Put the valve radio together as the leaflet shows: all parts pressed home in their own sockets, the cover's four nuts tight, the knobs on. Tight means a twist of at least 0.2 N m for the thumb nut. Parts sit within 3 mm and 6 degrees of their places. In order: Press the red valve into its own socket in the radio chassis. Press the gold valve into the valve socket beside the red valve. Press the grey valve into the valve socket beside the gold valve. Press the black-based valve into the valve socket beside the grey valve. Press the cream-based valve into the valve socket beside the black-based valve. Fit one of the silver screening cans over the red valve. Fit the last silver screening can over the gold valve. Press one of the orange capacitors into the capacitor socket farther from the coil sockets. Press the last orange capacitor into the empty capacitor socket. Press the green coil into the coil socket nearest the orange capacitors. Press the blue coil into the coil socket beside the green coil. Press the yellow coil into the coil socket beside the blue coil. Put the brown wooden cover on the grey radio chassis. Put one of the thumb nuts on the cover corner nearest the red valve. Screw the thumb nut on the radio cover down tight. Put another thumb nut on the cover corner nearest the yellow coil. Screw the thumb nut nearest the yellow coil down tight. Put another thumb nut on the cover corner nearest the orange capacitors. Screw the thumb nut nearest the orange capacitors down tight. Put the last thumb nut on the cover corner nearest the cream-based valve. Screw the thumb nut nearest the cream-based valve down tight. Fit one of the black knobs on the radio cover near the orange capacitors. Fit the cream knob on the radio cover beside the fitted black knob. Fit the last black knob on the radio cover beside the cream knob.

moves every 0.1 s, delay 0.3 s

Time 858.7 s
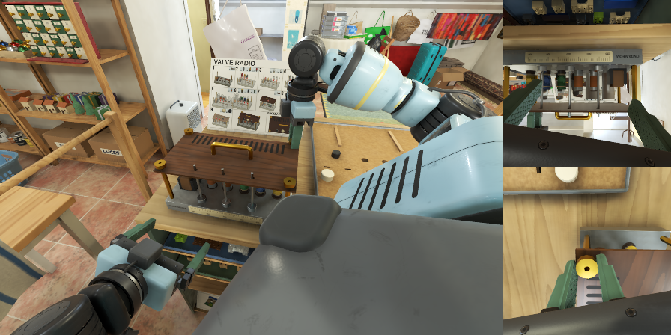C540 R529582373499600500497500400025e596550342 L465593309520545587408480532110e401561206 E445540

R500500500500537500500
R500500500500537500500
R500500500500538500500
R500500500500538500500
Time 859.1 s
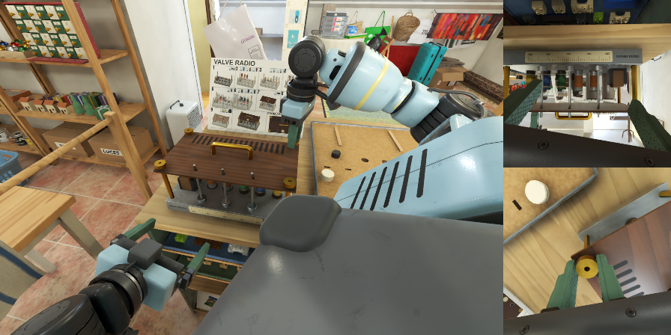C540 R529582373500600501445500416025e596550342 L465593309520545587408480532110e401561206 E445540

R500500500500537500500
R500500500500537500500
R500500500499537500500
R500500500500537500500
